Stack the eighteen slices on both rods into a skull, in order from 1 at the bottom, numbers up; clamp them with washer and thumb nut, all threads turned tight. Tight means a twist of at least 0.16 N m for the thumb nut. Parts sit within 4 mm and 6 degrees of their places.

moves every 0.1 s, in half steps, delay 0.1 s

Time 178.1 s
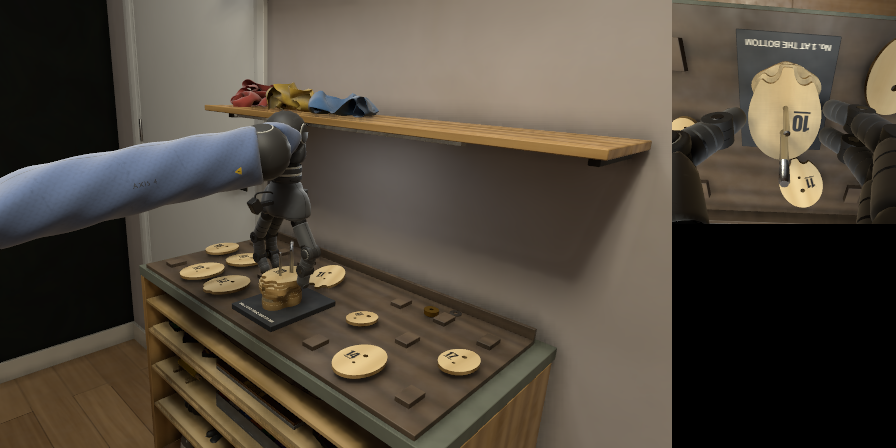C516 R478588466500600500429500570076t500450677i515548678m485549678e385540382

R497472499
R497450499
R496430500
R496420500
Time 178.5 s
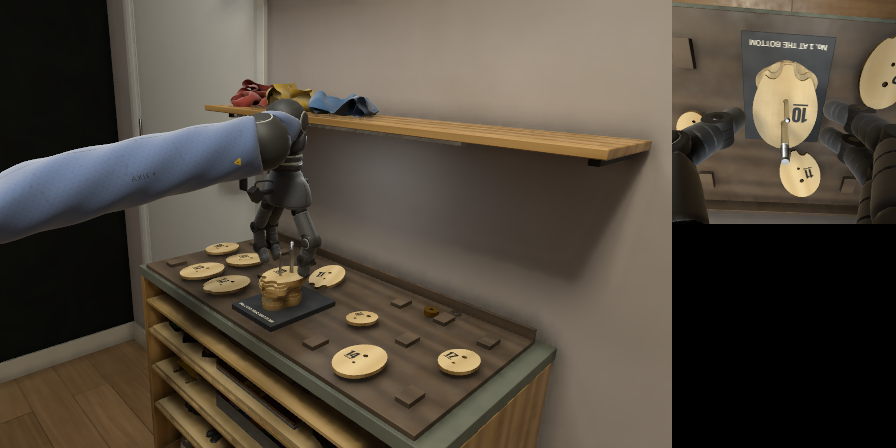C516 R478581466500600501429500570076t500450677i515548678m485549678e384539384

R494424501
R485440510
R466468521
R447488537498498501500
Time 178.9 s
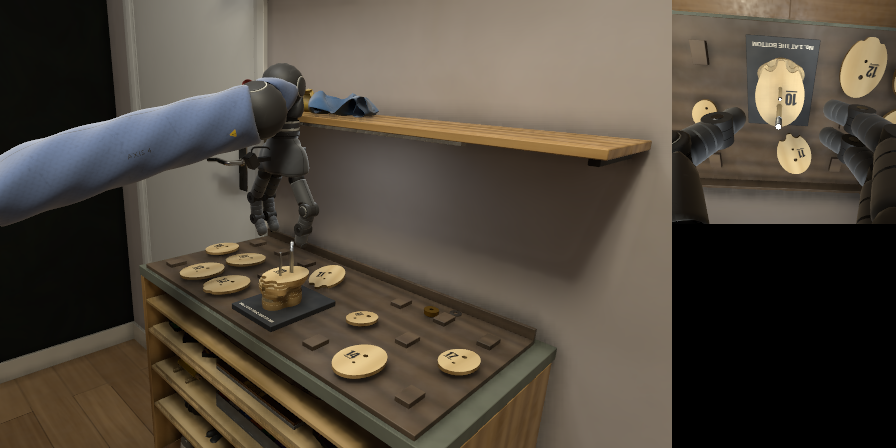C516 R477568467500600501429499570076t500450677i515548678m485549678e382537390

R425500551500494500500
R413512559500490500500
R412530557500486500500
R421550553500482500500
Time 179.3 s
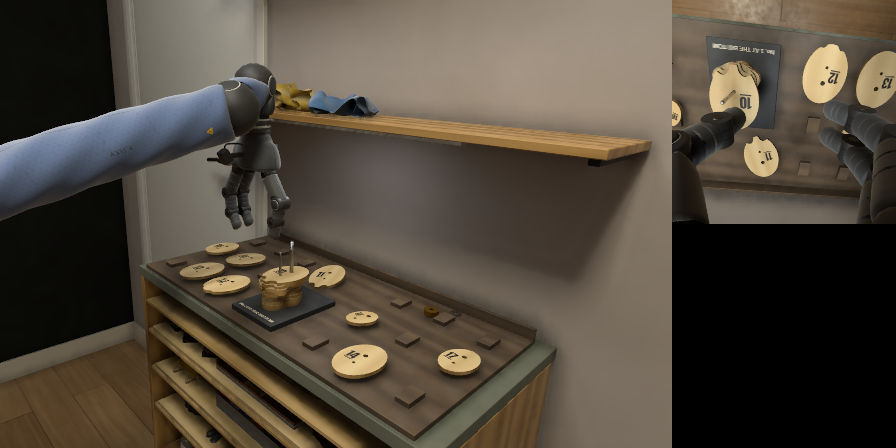C516 R461570478500600500425500567076t500450677i515548678m485549678e375538393

R433568545500480500500
R444578540500480500500
R451576532503482501500
R459566526503482501500
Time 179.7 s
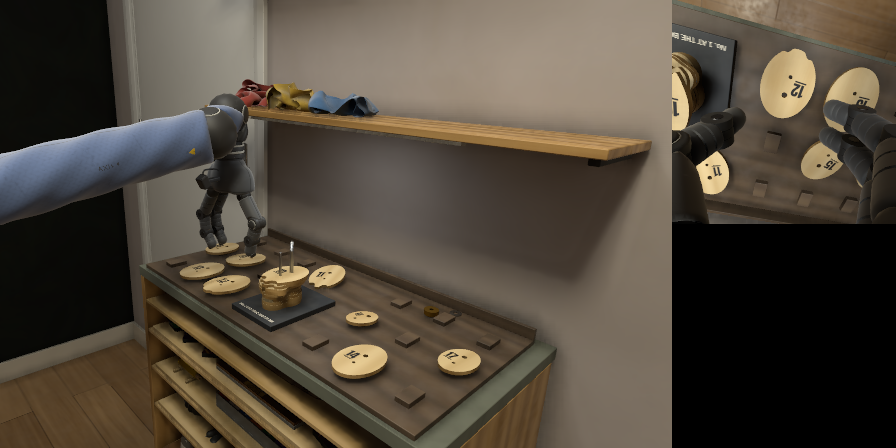C516 R447585488500600499417501555076t500450677i515548678m485549678e371540391

R467554520503484501500
R478542515502486499500
R487528506502490499500
R496516500503494501500
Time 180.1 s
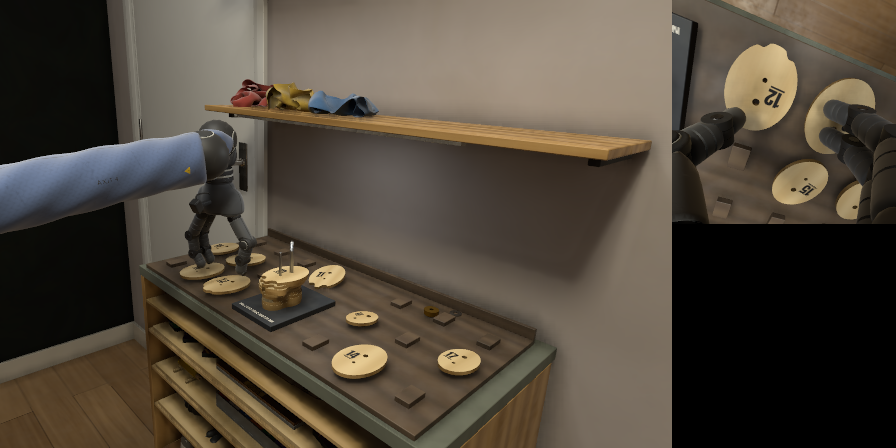C516 R442596492500600500411500546076t500450677i515548678m485549678e371541389

R497506499
R497500499500500500500
hold
R497496499
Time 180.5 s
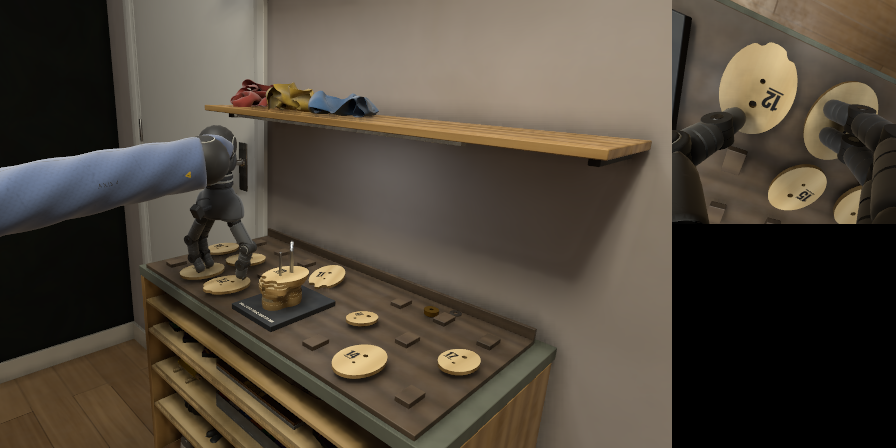C516 R441598492500600500410500544076t500450677i515548678m485549678e372542388

B501500500
B506498500
B515496500
B524494500
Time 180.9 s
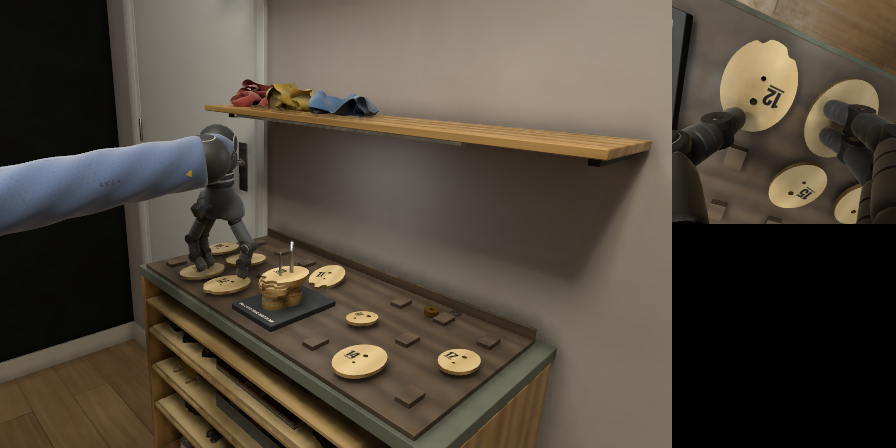C516 R442598493500600500410500544076t500450677i515548678m485549678e373542389

B531492500
B537491500
B542490500
B544489500
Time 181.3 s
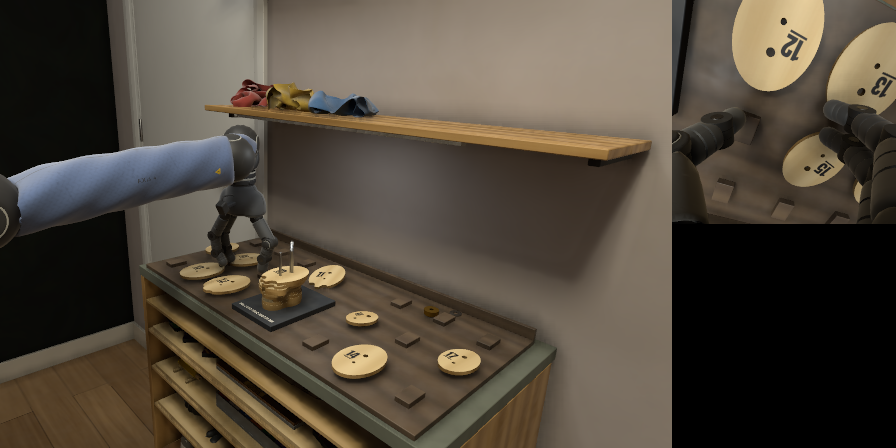C516 R451598502500600500410500544076t500450677i515548678m485549678e382541398

B544489500
B542490500
B539491500
B533492500
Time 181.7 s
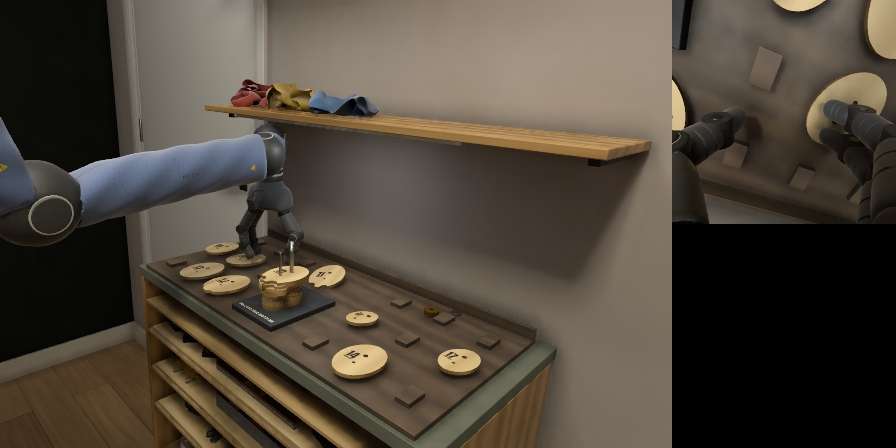C516 R466598518500600500410500544076t500450677i515548678m485549678e395542412

B525493500
B517496500
hold
hold
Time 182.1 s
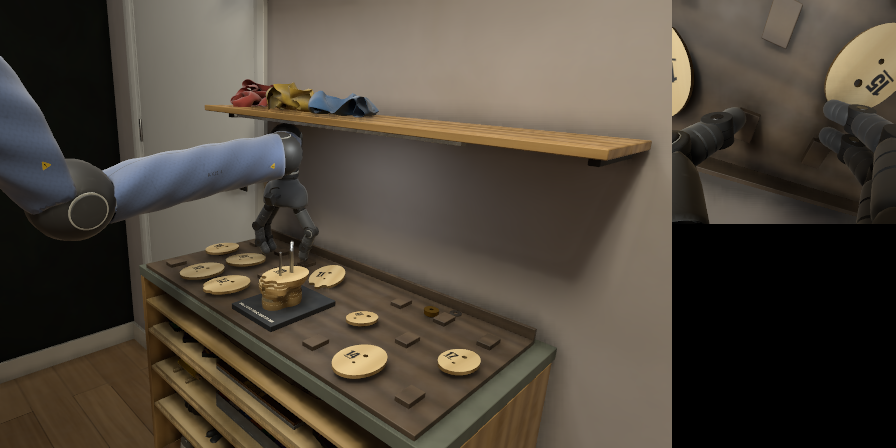C516 R473598525500600500410500544076t500450677i515548678m485549678e402542420

hold
hold
hold
R511498490
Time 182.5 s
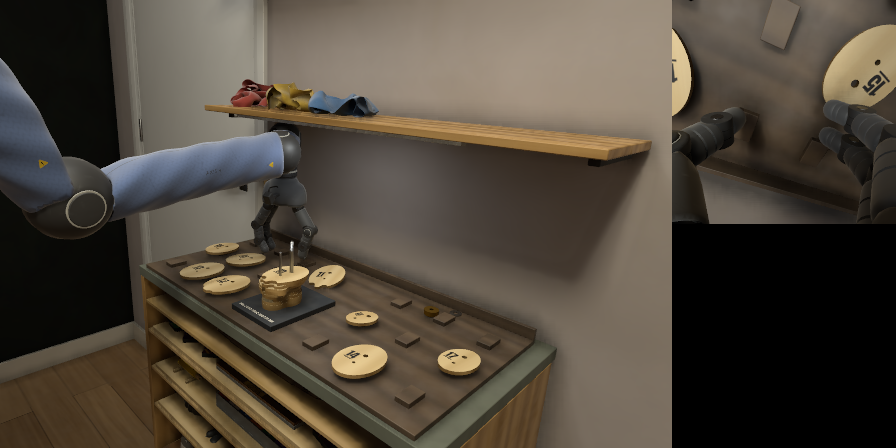C516 R472598524500600500410500544076t500450677i515548678m485549678e403542420

R523496478
R535496461
R546496452
R555498443
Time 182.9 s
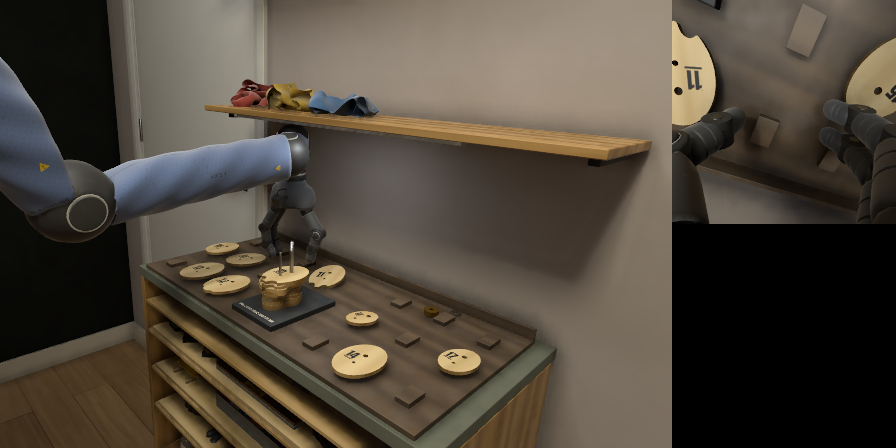C516 R477598520500600500410500544076t500450677i515548678m485549678e404542419

R561498442
R556498446
R547498455
R537498462
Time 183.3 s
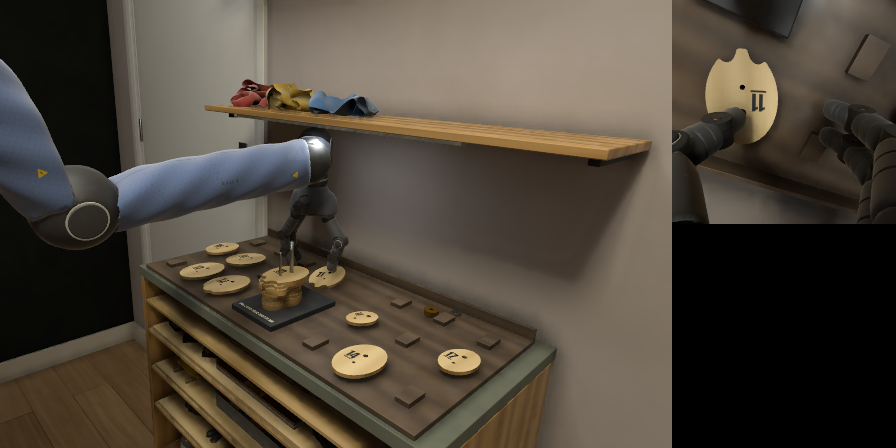C516 R491598507500600501410499544076t500450677i515548678m485549678e407543415

R529496468
R518496478
R511498486
hold
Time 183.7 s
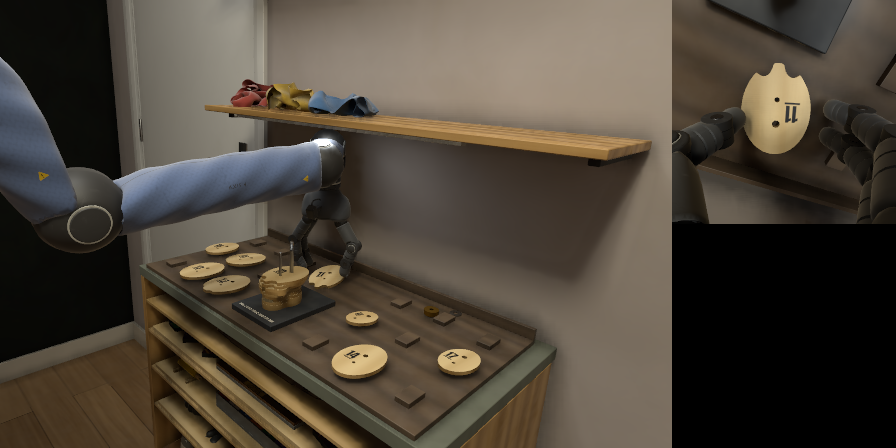C516 R497598501500600501410500544076t500450677i515548678m485549678e410544412

R499496498
hold
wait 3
R498496501
hold
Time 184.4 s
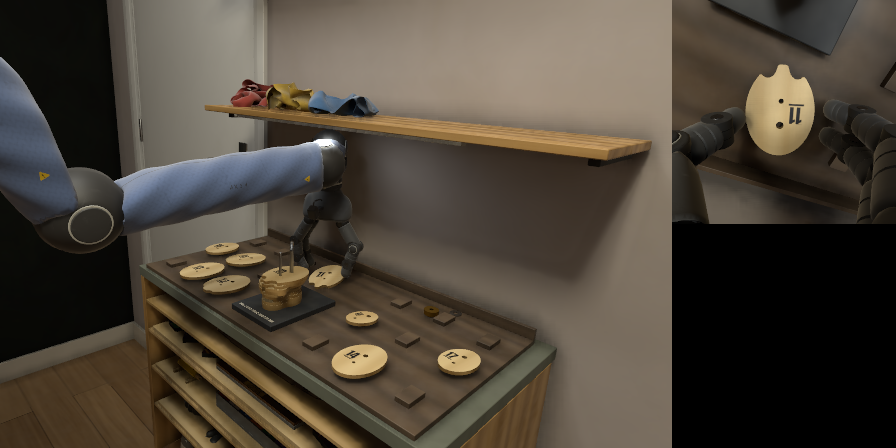C516 R498599501500600500410500544076t500450677i515548678m485549678e410544412

hold
hold
R497500493510500489500t500502500i500499500m500499500
R496502487518500478500t500506500i500495500m500495500
R493504486516500483500t500502500i500498500m500498500
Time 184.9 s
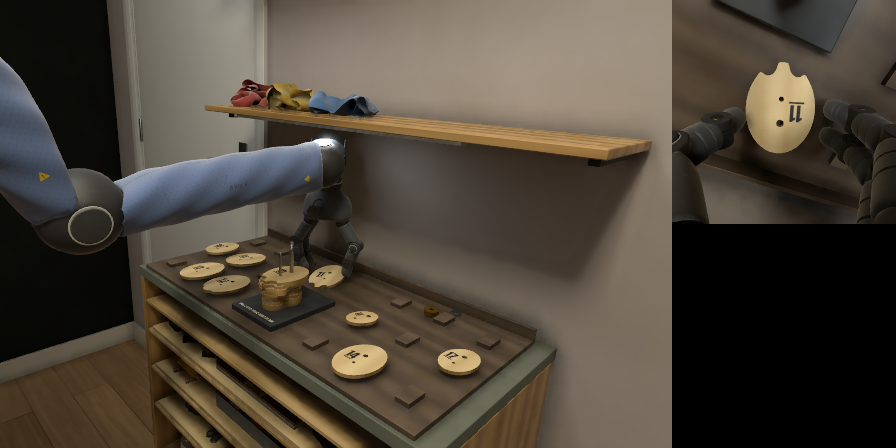C516 R498599501503600503410502544076t500450677i515548678m485549678e410545409

R495502494t500507499i500494500m500494500
R498504501t500499500i500499500m500499500
Rt500499500
Rt500498500i500501500
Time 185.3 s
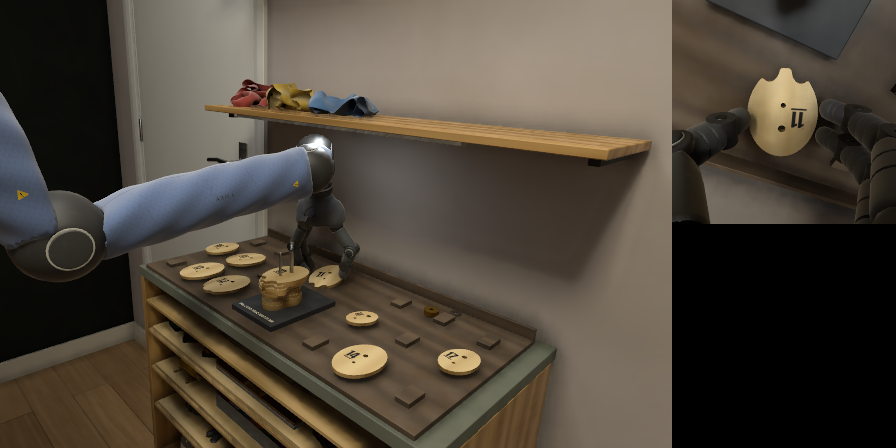C516 R498600499510599510411505545067t500455676i515544678m485545678e409549401

Ri500501500
hold
hold
Rt500505500i500495500m500495500
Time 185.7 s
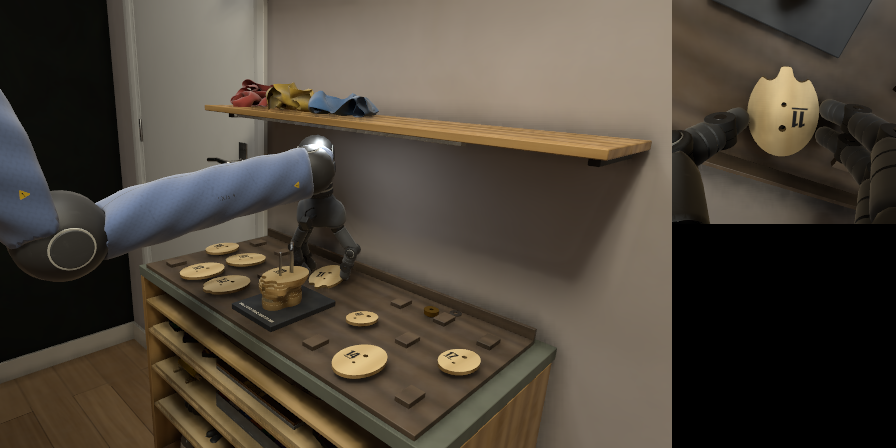C516 R498600499510599510411505545069t500454676i515545678m485545678e409549401

R497496499
R497494499t500505500i500495500m500495500
Rt500505500i500495500m500495500
Rt500505500i500495500m500495500
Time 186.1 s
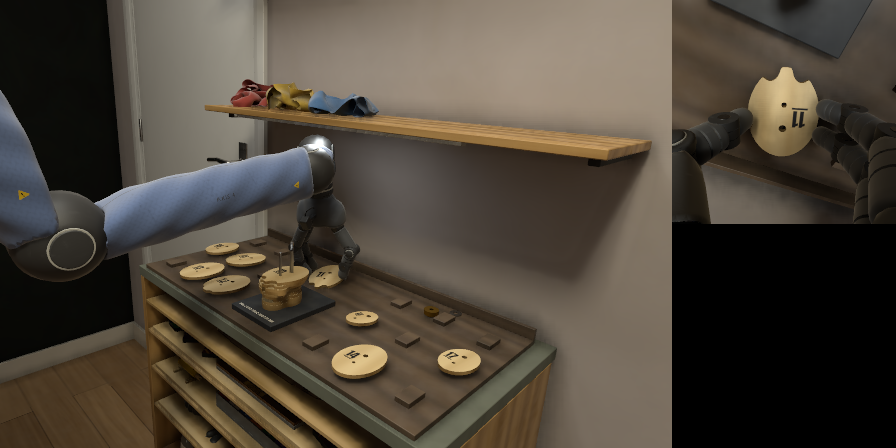C516 R498600499510599510411505545060t500458676i515540678m485541678e409549401

Rt500505500i500495500m500495500
Rt500505500i500495500m500495500
Rt500505500i500495500m500495500
Rt500501500i500499500m500499500
